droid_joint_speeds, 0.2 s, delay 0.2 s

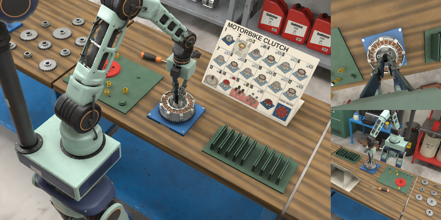R joints 8 27 -6 112 4 42 -17, 469 -100 992, 0 0 -100, 1 -100 0, 13. Torso joints 431. Base. Camera -550 -662 2113, 59 36 -72, 56 -83 5

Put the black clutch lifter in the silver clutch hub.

[0.01, 0.04, 0.01, 0.01, 0.01, -0.05, -0.01, 1.00, 0.000, 0.000, 0.000, 0.00]
